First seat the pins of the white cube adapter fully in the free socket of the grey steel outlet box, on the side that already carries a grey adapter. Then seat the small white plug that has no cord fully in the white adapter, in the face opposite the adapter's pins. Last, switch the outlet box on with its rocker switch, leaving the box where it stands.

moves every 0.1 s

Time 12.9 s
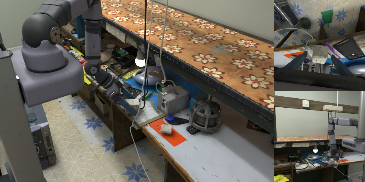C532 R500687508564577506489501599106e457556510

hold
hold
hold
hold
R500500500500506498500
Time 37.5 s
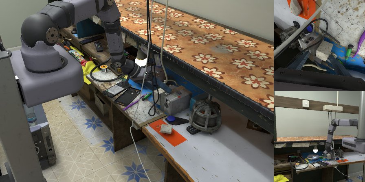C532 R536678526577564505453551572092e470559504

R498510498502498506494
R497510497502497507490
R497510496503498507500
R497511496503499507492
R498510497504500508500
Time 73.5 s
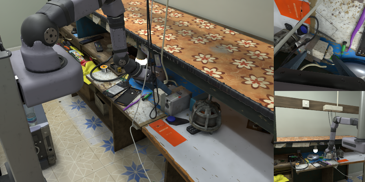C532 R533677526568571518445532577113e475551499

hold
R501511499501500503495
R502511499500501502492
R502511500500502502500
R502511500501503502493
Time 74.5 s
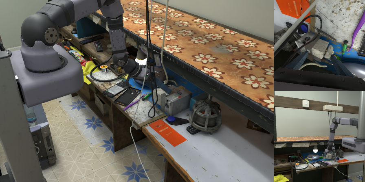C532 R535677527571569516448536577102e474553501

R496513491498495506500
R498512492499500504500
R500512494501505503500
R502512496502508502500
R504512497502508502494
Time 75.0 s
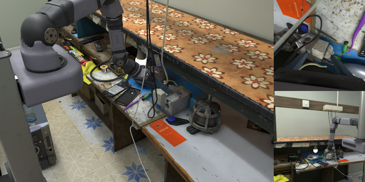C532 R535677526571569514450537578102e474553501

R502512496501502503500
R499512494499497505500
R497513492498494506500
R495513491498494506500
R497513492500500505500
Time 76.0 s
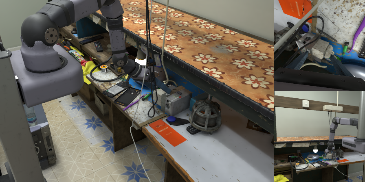C532 R535677526571569515447538576099e474553501

hold
hold
hold
hold
hold
hold
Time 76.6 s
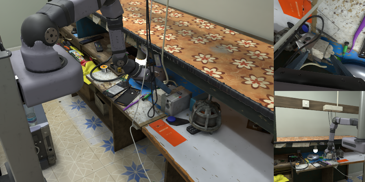C532 R535677526571569515448538576099e474553501

R498512494500498505504
R497512493499495506500
R496513491498494507500
R496513491498495506500
R497513492499500504500
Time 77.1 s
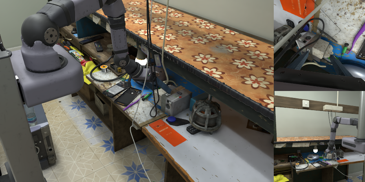C532 R534677526568571519441538572096e476552499

R499513494500505503500
R500513495501508502500
R501512496502508502500
R500512496501503504500
R497512495500496506505
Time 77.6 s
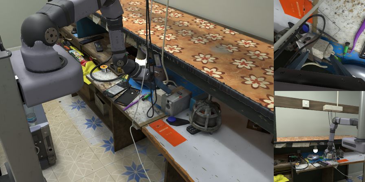C532 R535677525572568514448539576095e474554501

R496513494499493507500
R495513492498494507500
R495513493499499505500
R498513494501505504500
R499513496502508503500
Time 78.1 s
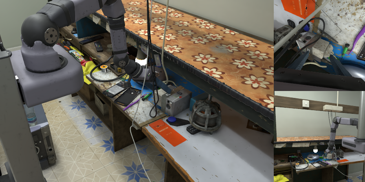C532 R535677525569570518442539572093e475552500

R500513497502507502500
R499513497501502504500
R496513496500496507500
R495513495500494507500
R494513494499495507500
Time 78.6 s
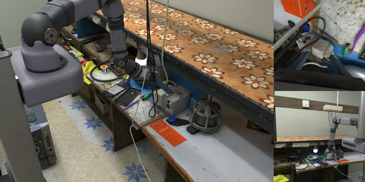C532 R535677525571569516445540573092e475553500

R495513494499499506500
R497513495500503505500
R497513495501503504500
hold
hold
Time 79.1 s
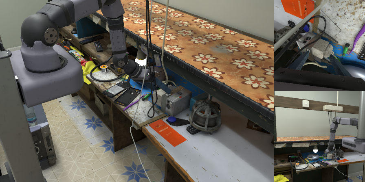C532 R535677525570569516444540573092e475553500

hold
hold
hold
hold
R497513496501500506514
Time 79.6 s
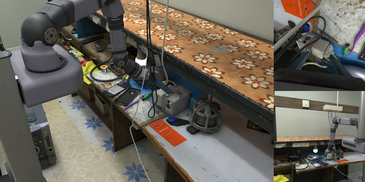C532 R535677525570569516444539573095e474553500

R496513496501498507508
R496511496500494507500
R494512495498491507500
R493513496497492506500
R495512497498495506492
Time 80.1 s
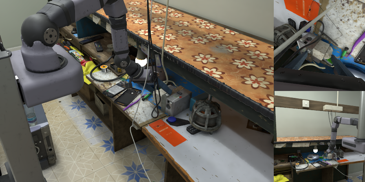C532 R533677524566572521435540565102e477551498

R496512497499497505500
R497512496499499504491
R498512497500501504500
R500512497501503503500
R501512497501505503500
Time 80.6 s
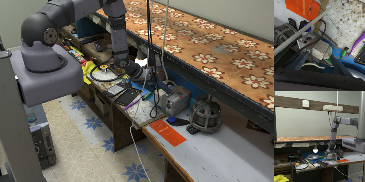C532 R533677524567571520437541566097e477551498

R501512497501505503500
R500512497501501504505
R499512496500498505500
R499512496499497505500
R498513495499497505500
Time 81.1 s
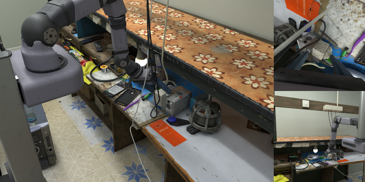C532 R533677524566572520436541564097e477551498

R499512495500501504500
R500512496501505503500
R501512497501506502500
R502512498502505502500
R502512498501502503500
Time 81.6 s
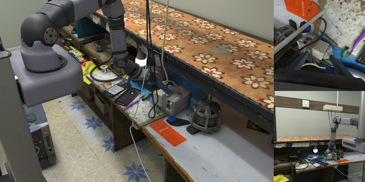C532 R533677524569571517440542568097e475552499

R501512497500500504500
hold
R500512496501500504500
hold
hold
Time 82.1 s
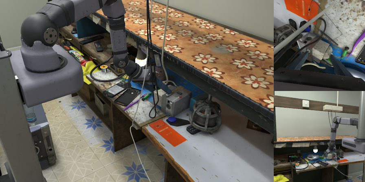C532 R534677524568571519439542567097e476552499

hold
hold
R499505499500501502514
R498498500500500501506
R496492502501499500500
R491491499500500501500
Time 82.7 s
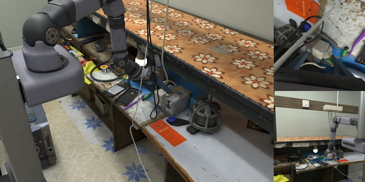C532 R533676524568571518438542567103e475550499

R488497493494500505500
R488503487488501509500
R489505483486501510500
R490505482486502508500
R496506479487505505500
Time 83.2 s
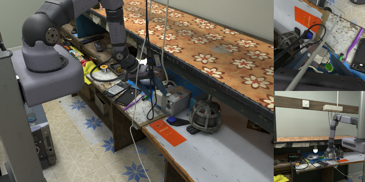C532 R527677517558581502434546560103e473545499

R502507478488507502487
R505508477490507500500
R506511478491505498500
R509513480493503498500
R510514483495502499500
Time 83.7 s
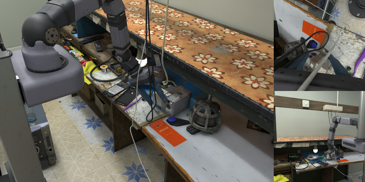C532 R528681506557580483439555557090e474552500

R507509490497501499500
hold
R500500500
hold
hold
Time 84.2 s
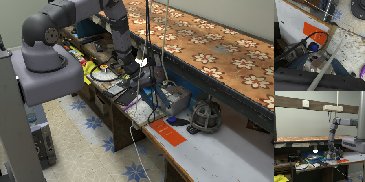C532 R531684503558579479441558556090e476555500

hold
hold
hold
hold
hold
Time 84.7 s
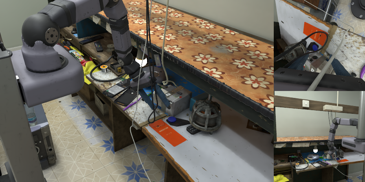C532 R531684503558579479441558556090e476555500

hold
hold
hold
R502501501
R504502502
R504502503
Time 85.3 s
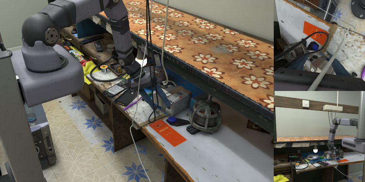C532 R532685503558579479441558556090e476555500

R503501503
R503500502
R503500503
R503500503
R502500503
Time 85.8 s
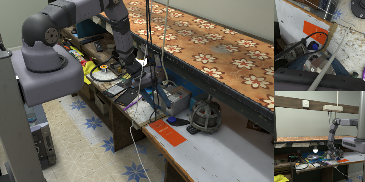C532 R532685504557579479441558556090e476556500

hold
hold
R500500501
R498500499
R496500496
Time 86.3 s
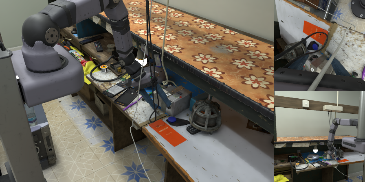C532 R532685503558579479441558556090e476556500

R494500495
R496500496
hold
hold
hold
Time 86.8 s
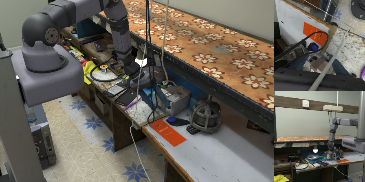C532 R531685502558579479441558556090e476555500

hold
hold
hold
hold
hold
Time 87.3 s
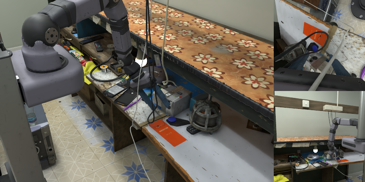C532 R531685502558579479441558556090e476555500

hold
hold
hold
R494497506
R487493512
R478490520501501499500
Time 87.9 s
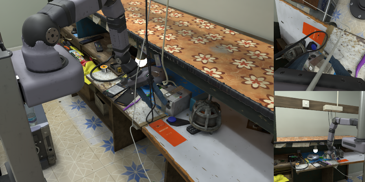C532 R528683505558579479441558556090e473554501

R471488527502502499500
R467487531502502500500
R465487533503503500520
R462486530504504500500
R460485524505505500521
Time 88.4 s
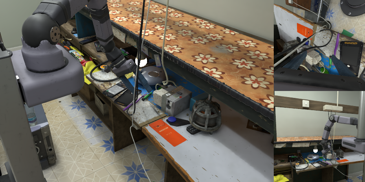C532 R508675522558579481445555563124e458549508

R458484519507507500500
R457484515508508499500
R458483512508508499500
R460483509508508500500
R463483507508509500500
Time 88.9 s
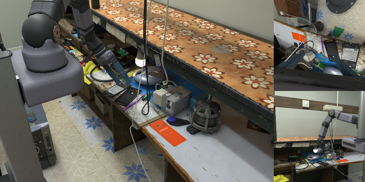C532 R487667529557581484456547577128e442539509

R467485504507508499500
R480491502504505500500
R493497501
R501500500500500500500
hold
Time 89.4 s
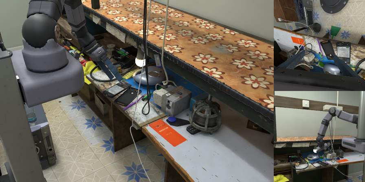C532 R478662530557581485462541583128e435535508

hold
hold
R500501500
hold
hold
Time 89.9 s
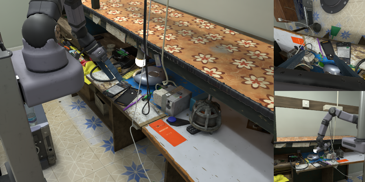C532 R478663530557581485462542583128e435535508

hold
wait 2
R508499497504505498460
R518499492508511495460
R526499488511517492460
R531499486513520490500
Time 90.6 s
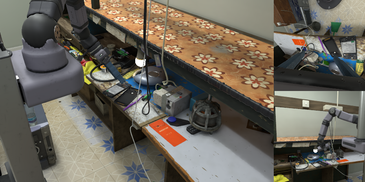C532 R485662527560578485478535591128e438536508

R533498485514521489500
R533498485514520489500
R532498484514520489460
R532499484514520489460
R531504486512517491461
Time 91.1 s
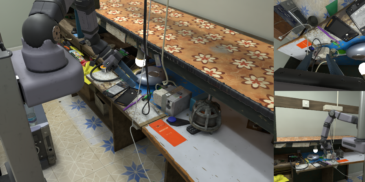C532 R501661520568570480517512598060e447540508

R529510488508512494500
R527516490504506497500
R525521492
R522521493
R518517494
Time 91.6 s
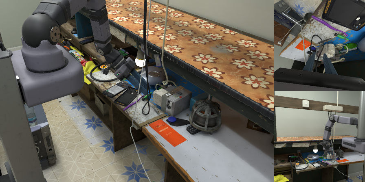C532 R517670513570567476532500595035e458549508

R510509497
R503503499
hold
hold
hold
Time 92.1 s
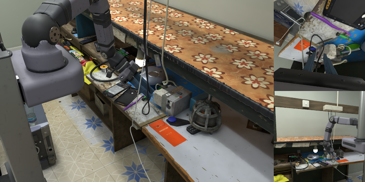C532 R520673512570567476532500595035e460552508

R499500500500500500472
hold
hold
hold
R500499502
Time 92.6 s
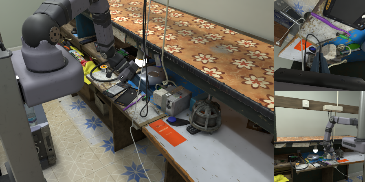C532 R520673512570567476532500595006e460552508

R496499510
R491499518
R490500521
R492500522
R494500522
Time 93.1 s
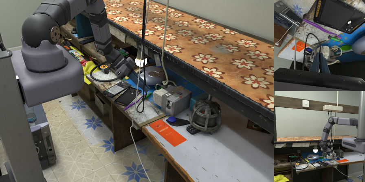C532 R516673522570567476532500595006e456554510

R496500521
R498500513
R499500504500499500529
hold
hold
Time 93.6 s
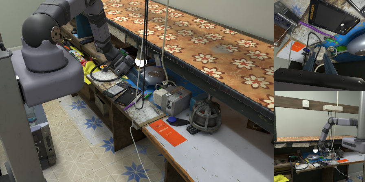C532 R515673527570567476531500595035e454556512

hold
hold
R500500500
hold
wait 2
R494494502
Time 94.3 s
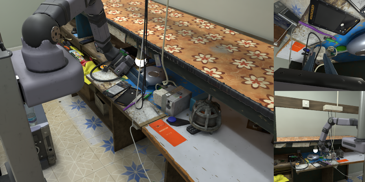C532 R515673527570567477531500595035e454556512

R486487504
R477483506
R471481508
R465483508
R460486507500501500540
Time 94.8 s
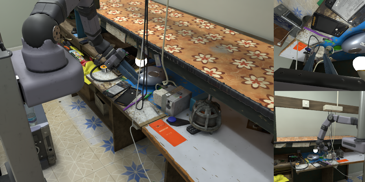C532 R502664530570567477531500595035e445548512

R458487507500501500540
R461488507500500500540
R476493504500500500540
R493498501500500500540
R501500500499500500515
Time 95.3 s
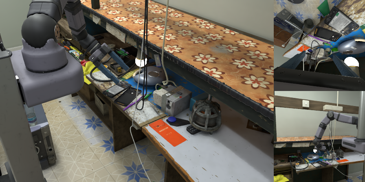C532 R486659533571567477531499595122e434544512

hold
hold
R500500500
hold
hold
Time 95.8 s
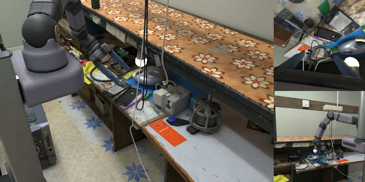C532 R487659533571567477531500595128e434545512

hold
hold
hold
hold
hold
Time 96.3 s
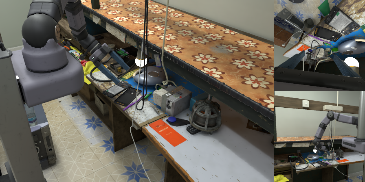C532 R487659533571567477531500595128e434545512

done
